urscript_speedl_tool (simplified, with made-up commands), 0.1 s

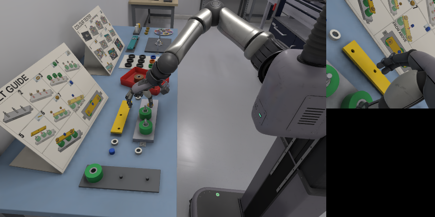R -74 490 604, 0 100 0, -100 0 6, 65, tips 12 0 104, 20 78 106, 6 78 106, -8 34 53. Base. Camera 1396, 2 64 77, 100 -3 0

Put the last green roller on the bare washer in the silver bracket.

speedl(in_tool([0.186, 0.093, 0.007, 0.01, -0.06, -0.14]), a=5)
rq_move(39)
set_thumb([0.000, 0.000, 0.000])
set_index([0.000, 0.000, 0.000])
set_middle([0.000, 0.000, 0.000])
set_ring([0.000, 0.000, 0.000])
set_base([0.000, 0.000, 0.00])
